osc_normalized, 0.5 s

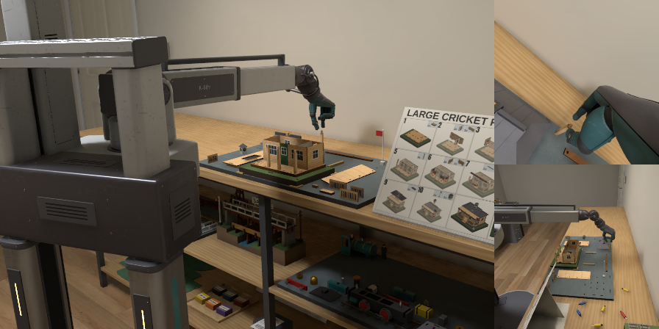R 914 -186 109, 0 0 -100, 92 -39 0, 5, tips 15 31 122, 15 64 123, 7 36 86, -8 32 78, -18 32 70. Base. Camera -1056 -818 550, 87 42 -27, 42 -91 -5

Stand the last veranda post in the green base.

[0.006, -0.004, -0.042, 0.003, 0.004, 0.008, 0.90, 0.000, 0.000, 0.000, 0.000, 0.000, 0.000, 0.000, 0.000, 0.000, 0.000, 0.000, 0.000, 0.000, 0.000, 0.000, 0.000, 0.000, 0.000]
